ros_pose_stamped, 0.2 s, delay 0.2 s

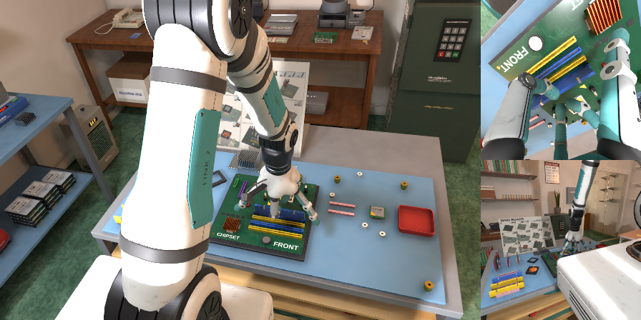R 504 -39 73, 8 3 -100, 100 1 8, 16, tips 0 -17 132, 103 -33 138, 9 13 132, -9 13 132, -98 -32 140. Base. Camera -115 -197 792, 70 28 -65, 29 -95 -10
pose: {position: {x: 0.5036, y: -0.0387, z: 0.0733}, orientation: {x: 0.702, y: 0.711, z: 0.038, w: 0.016}}
gripper: {position: 0.0160}
thumb: {thumb_x: 0.0000, thumb_y: -0.0165, thumb_z: 0.1315}
index: {index_x: 0.1032, index_y: -0.0333, index_z: 0.1376}
middle: {middle_x: 0.0094, middle_y: 0.0127, middle_z: 0.1322}
ring: {ring_x: -0.0092, ring_y: 0.0127, ring_z: 0.1317}
little: {little_x: -0.0985, little_y: -0.0323, little_z: 0.1400}
base: {forward: 0.0000, left: 0.0000, turn_left: 0.000}

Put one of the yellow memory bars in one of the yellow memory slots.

pose: {position: {x: 0.4906, y: 0.0406, z: 0.0902}, orientation: {x: 0.705, y: 0.708, z: 0.031, w: 0.014}}
gripper: {position: 0.0234}
thumb: {thumb_x: 0.0000, thumb_y: -0.0194, thumb_z: 0.1320}
index: {index_x: 0.1104, index_y: -0.0354, index_z: 0.1311}
middle: {middle_x: 0.0115, middle_y: 0.0164, middle_z: 0.1323}
ring: {ring_x: -0.0117, ring_y: 0.0158, ring_z: 0.1328}
little: {little_x: -0.1113, little_y: -0.0359, little_z: 0.1307}
